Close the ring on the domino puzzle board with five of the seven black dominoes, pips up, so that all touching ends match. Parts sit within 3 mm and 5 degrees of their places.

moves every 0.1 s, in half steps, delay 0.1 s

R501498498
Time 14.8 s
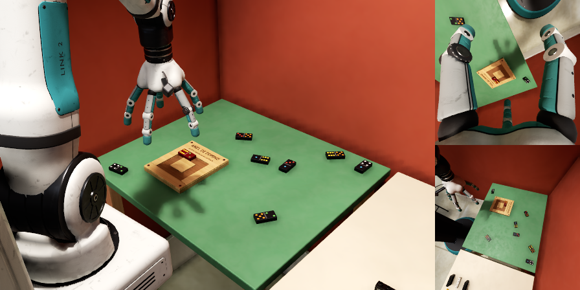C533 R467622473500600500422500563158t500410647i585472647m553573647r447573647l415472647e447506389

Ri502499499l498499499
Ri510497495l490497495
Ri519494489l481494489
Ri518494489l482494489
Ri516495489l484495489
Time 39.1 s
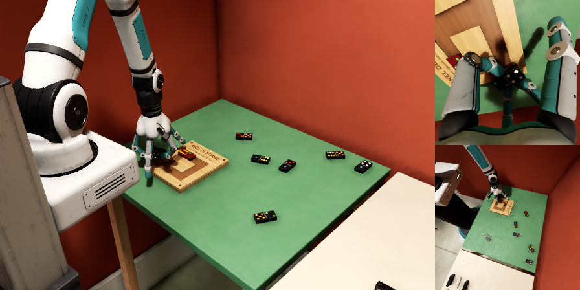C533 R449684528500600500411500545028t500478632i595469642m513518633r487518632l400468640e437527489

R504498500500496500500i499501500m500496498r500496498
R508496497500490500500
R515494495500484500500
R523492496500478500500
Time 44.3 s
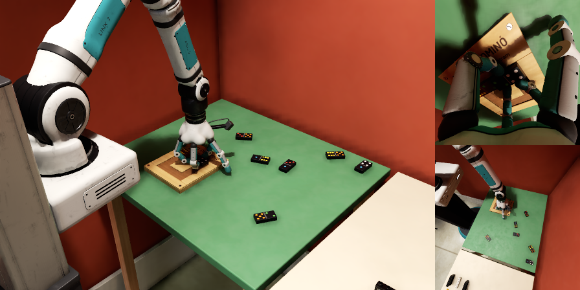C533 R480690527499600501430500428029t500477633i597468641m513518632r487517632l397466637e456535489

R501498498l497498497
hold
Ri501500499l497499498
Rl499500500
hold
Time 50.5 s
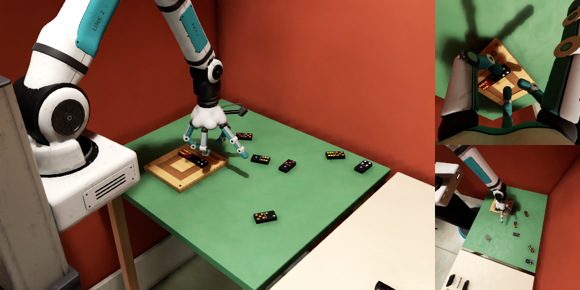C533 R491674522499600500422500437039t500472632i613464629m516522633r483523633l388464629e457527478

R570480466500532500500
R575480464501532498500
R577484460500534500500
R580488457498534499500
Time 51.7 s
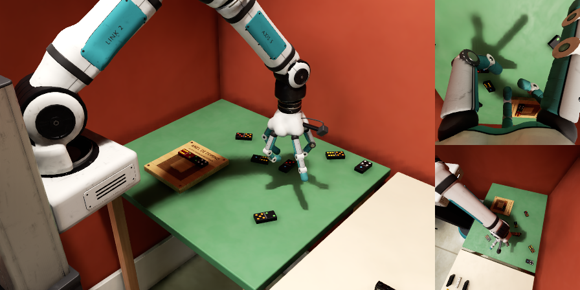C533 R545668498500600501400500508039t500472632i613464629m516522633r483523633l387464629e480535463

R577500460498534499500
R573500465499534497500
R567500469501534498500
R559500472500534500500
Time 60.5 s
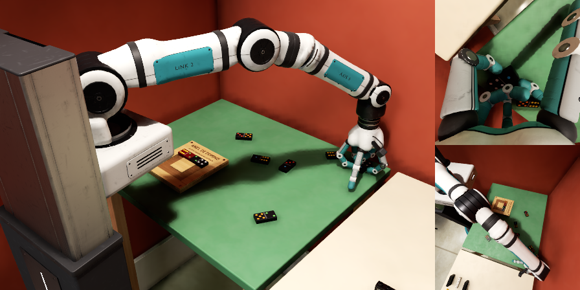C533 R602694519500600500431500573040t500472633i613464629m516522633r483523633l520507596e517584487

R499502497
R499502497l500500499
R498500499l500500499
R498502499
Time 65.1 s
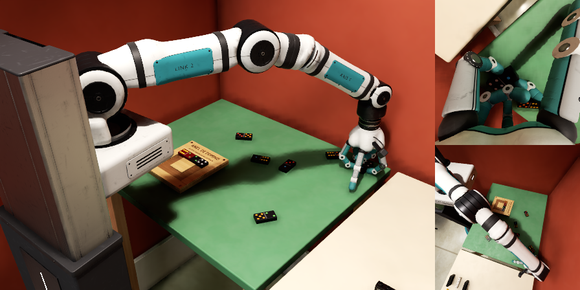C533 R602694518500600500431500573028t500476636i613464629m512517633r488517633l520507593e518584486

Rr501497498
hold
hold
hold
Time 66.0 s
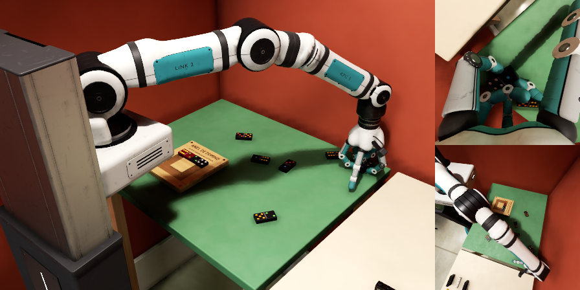C533 R602693519500600500431500573028t500475637i613464629m512516633r488517633l520507593e517583486

R493482495
Rt500502500
R496496498
hold
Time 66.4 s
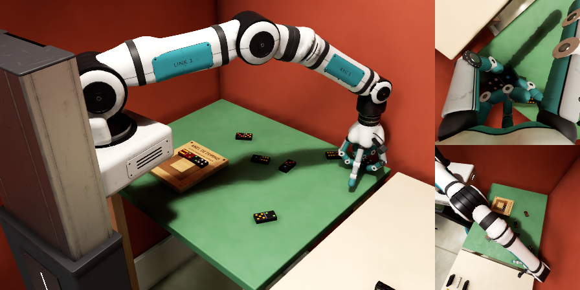C533 R601690518500600500431500573028t500475637i613464629m512516633r488517632l520507593e517580486

hold
R491496496
R481496492
R470494488
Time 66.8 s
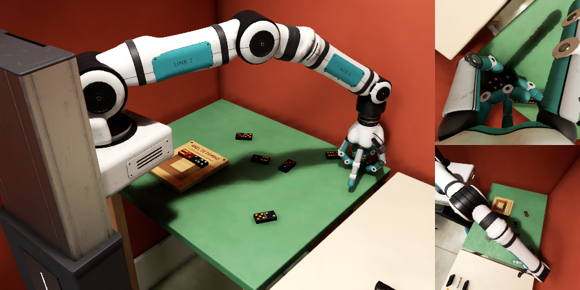C533 R601690518500600500431500573028t500474638i613464629m512516633r488516632l520507593e517578486

R461492484
R455490484
R452490485
R450492486
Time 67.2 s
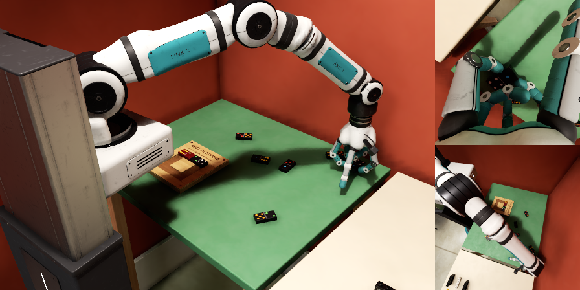C533 R593689515500600500431500573028t500474638i613464629m512516633r488516632l520507593e515568485

R449496488
R456498491
R470498494
R484498496
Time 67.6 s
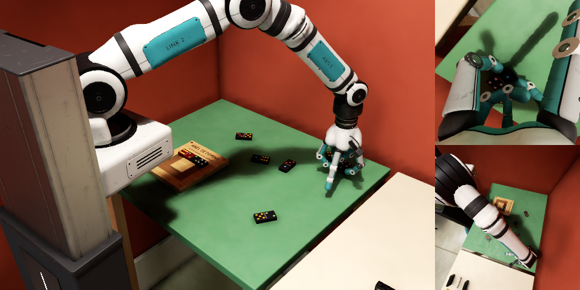C533 R583689512501600500431500573028t500474638i613464629m512516633r488516632l520507593e512558484

hold
hold
hold
hold
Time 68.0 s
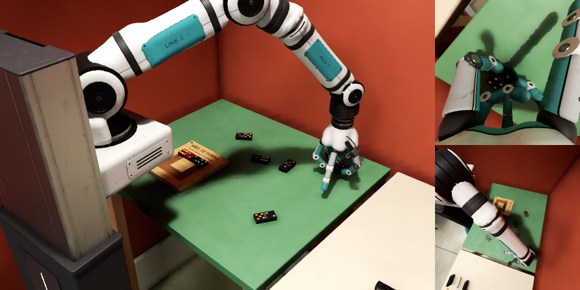C533 R581689512500600500431500573028t500474638i613464629m512516633r488516632l520507593e511557484

R496494498
R494492498
R486490497t500502500
R478488495499500497500
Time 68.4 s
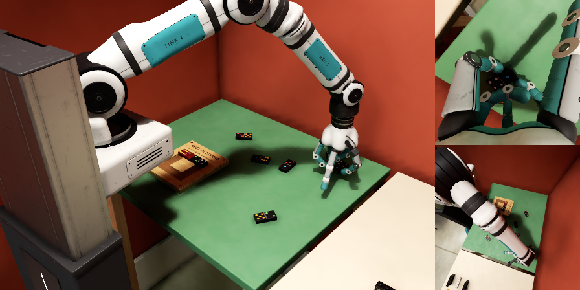C533 R581688512500600500431500573028t500474638i613464629m512516633r488516632l520507593e511556484

R466482494t500501500
R453480494
R443480496498500499500
R435480499499500497500
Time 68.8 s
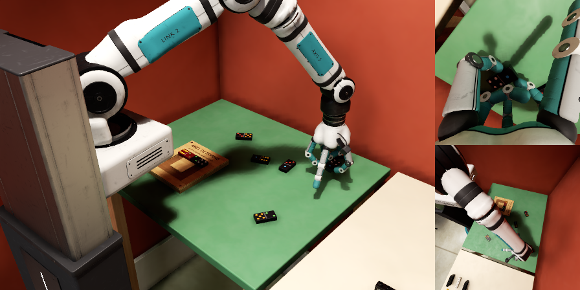C533 R574685510501600500431501573028t500474639i613464629m512516633r489516632l520507593e507549484

R422482500499498497500
R411486500
R405490504498500499500
R403492505499500497500
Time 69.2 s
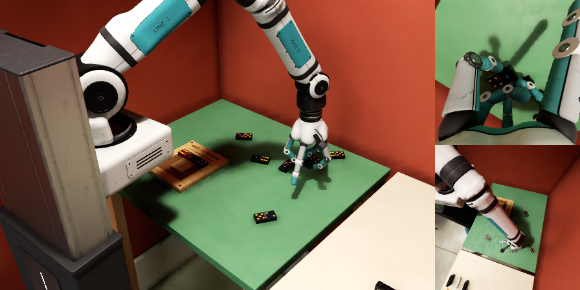C533 R558682511503600499431503572028t500474639i613464629m511516632r489516632l520507593e499538485

R397494508499500497500
R396496507
R396498505498500499500
R396498505
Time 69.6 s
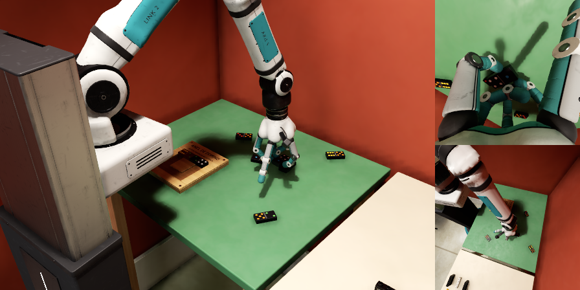C533 R536681512505600498431505572028t500473639i613464629m511516632r489516632l520507593e489530488

R394498506498500499500
R394496506499500497500
R397496508
R401498509500500500500
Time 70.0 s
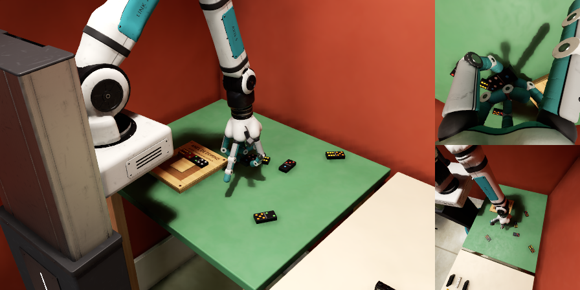C533 R513680514507600496431508572027t500474639i613464629m511516632r489516632l520507593e479524491

R407500510498500499500
R416500509
R422502505501500498500
R426502502501500498500
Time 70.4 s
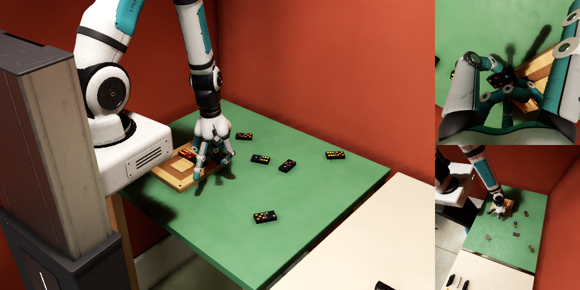C533 R492680516509600495431509572028t500473639i613464629m511516632r489516632l520507593e468520496

R433506500
R444510499498500499500
R458512498
R470512499500500500500
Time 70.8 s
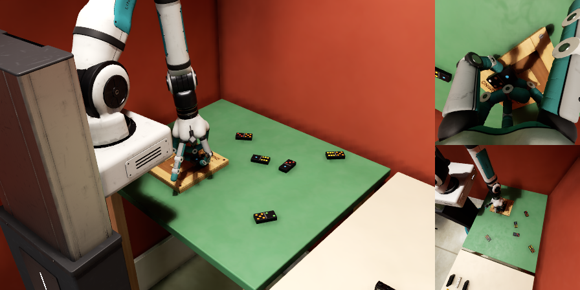C533 R478682517511599495431511572027t500474639i613464629m511516632r489516632l520507593e460520500

R484510498501500498500
R493506497
R496504498
R499502497
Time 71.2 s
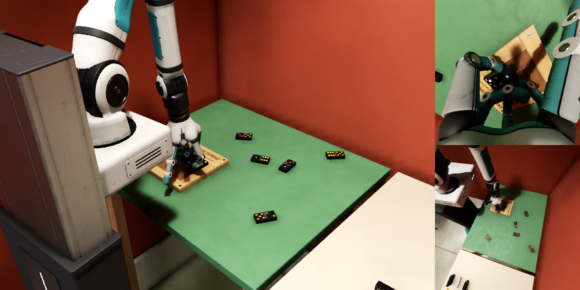C533 R474684517512599494431512571027t500474639i613464629m511516632r489516632l520507593e458521504

hold
hold
hold
hold
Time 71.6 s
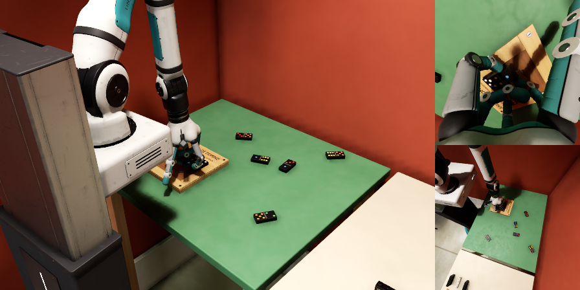C533 R473684517512599494431512571027t500473639i613464629m511516632r489515632l520507593e458522504

hold
R502500496
hold
R502500496
hold
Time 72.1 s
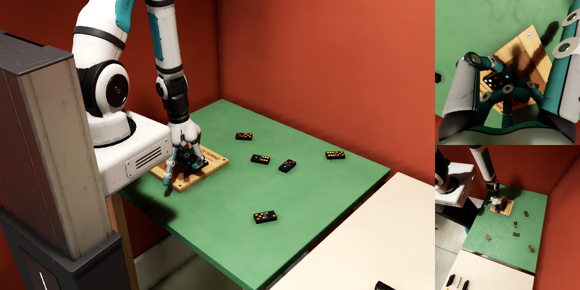C533 R474684517512599494431512571027t500474639i613464629m511516632r489516632l520507593e459522504

hold
R501498498
R501498498500498500500
R498500495
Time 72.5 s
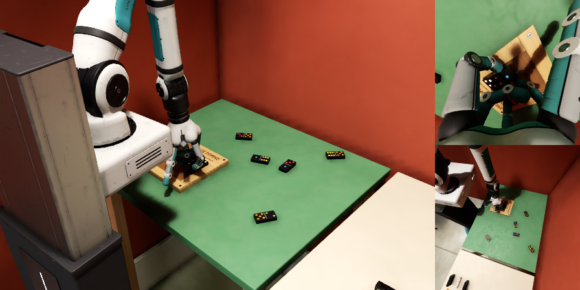C533 R474685517512599494431512571027t500473639i613464629m511516632r489515632l520507593e459522504

R496504494500498500500
R495506496500498500500
R497508497
R499510497
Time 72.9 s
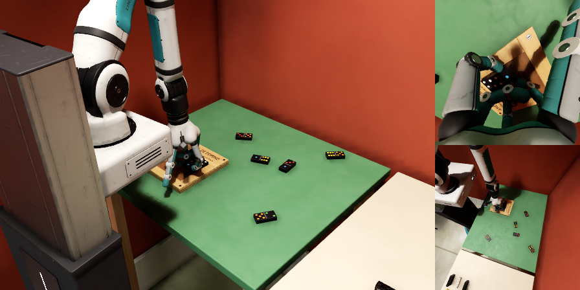C533 R473686516512599494430512570027t500474639i613464629m511516632r489516632l520507593e459523505

R502508496
R503506497
R503502499
hold
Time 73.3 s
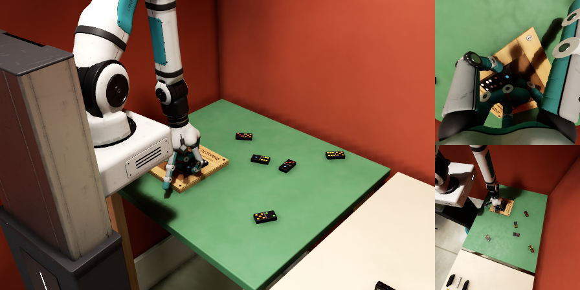C533 R473688516512599494430512570027t500474639i613464629m511516632r489516632l520507593e460525507

hold
hold
R499500497
R498502499
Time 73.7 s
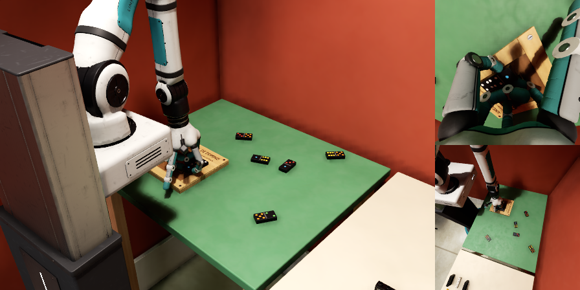C533 R473688516512599494430512570027t500474639i613464629m511516632r489515632l520507593e460525507

R498500499
hold
hold
hold
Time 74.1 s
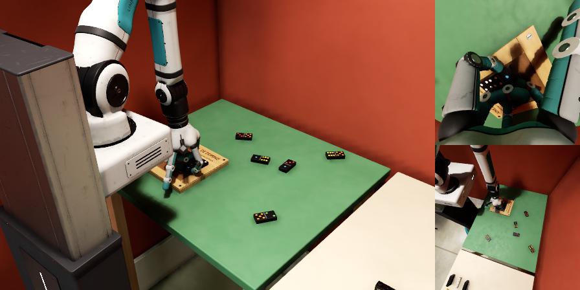C533 R473688517512599494430512570027t500474639i613464629m511516632r489516632l520507593e460525508

R501500498
hold
R501502498
hold
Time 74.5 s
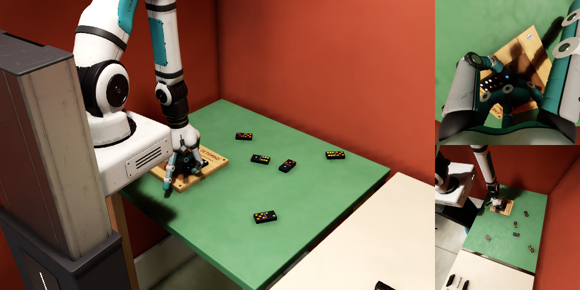C533 R473688517512599494430512570027t500473639i613464629m511516632r489515632l520507593e460525508

R499502497
hold
R501500498
R501500498
